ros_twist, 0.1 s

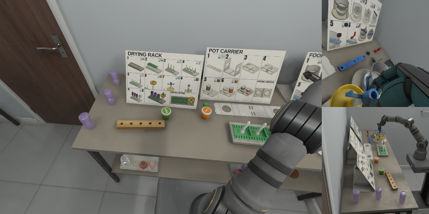R 448 -433 221, 0 0 -100, 17 -98 0, 15, tips 13 27 105, 18 54 105, 4 54 105. Base. Head 5 50. Camera 16 165 679, 64 6 -77, 9 -100 0

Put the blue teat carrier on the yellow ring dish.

twist: {linear: {x: -0.001, y: 0.000, z: -0.012}, angular: {x: 0.00, y: 0.00, z: 0.00}}
gripper: {position: 0.000}
thumb: {thumb_x: 0.000, thumb_y: 0.000, thumb_z: 0.000}
index: {index_x: 0.000, index_y: 0.000, index_z: 0.000}
middle: {middle_x: 0.000, middle_y: 0.000, middle_z: 0.000}
cmd_vel: {linear: {x: 0.000, y: 0.000}, angular: {z: 0.00}}
head: {pan: 0.00, tilt: 0.00}
